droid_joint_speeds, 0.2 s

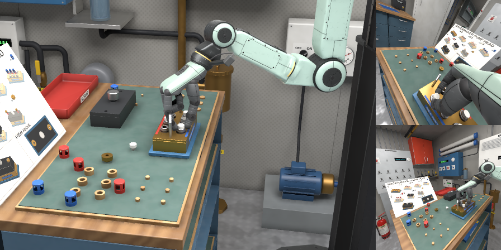R joints -5 -6 125 11 -81 0, 507 104 86, -1 17 -98, 99 17 1, 6, tips 19 38 148, 21 74 150, 8 54 76, -14 52 67. Torso joints 761. Base. Camera 672 1443 720, -12 -90 -43, -99 13 1

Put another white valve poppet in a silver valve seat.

[0.00, 0.00, 0.00, 0.00, 0.00, 0.00, 0.93, -0.001, -0.007, 0.000, -0.001, 0.008, 0.001, 0.000, 0.000, 0.000, 0.000, 0.000, 0.000, 0.000, 0.000, 0.000, 0.00]
